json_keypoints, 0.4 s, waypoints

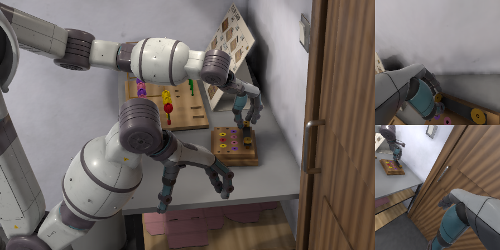R 418 -406 258, 0 0 -100, 100 0 0, 119, tips 21 -13 152, 30 130 154, 6 130 155. L 852 112 82, 1 0 -100, -94 -34 -1, 30, tips 22 -33 153, 34 -83 155, 9 -83 154. Base. Camera -42 -1424 1068, 36 80 -49, 90 -42 -3
{"right": {"points": [418.4, -406.3, 377.5, 348.9, -406.3, 257.5, 487.9, -406.3, 257.5], "thumb": [21.3, -13.5, 151.9], "index": [30.0, 129.6, 153.6], "middle": [5.7, 130.2, 154.5]}, "left": {"points": [851.0, 112.0, 201.8, 828.5, 103.6, 81.7, 875.3, 120.3, 82.0], "thumb": [21.9, -32.8, 152.7], "index": [33.7, -82.9, 154.6], "middle": [8.9, -83.1, 154.1]}, "base": [0.0, 0.0, 0.000]}

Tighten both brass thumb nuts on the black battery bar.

{"right": {"points": [418.5, -406.3, 377.4, 348.9, -406.4, 257.5, 487.9, -406.3, 257.4]}, "left": {"points": [850.5, 111.3, 200.3, 837.1, 106.6, 80.3, 864.4, 115.5, 80.4], "thumb": [21.2, -45.1, 152.7], "index": [33.8, -73.8, 154.7], "middle": [8.9, -75.6, 154.2]}, "base": [0.0, 0.2, 0.000]}
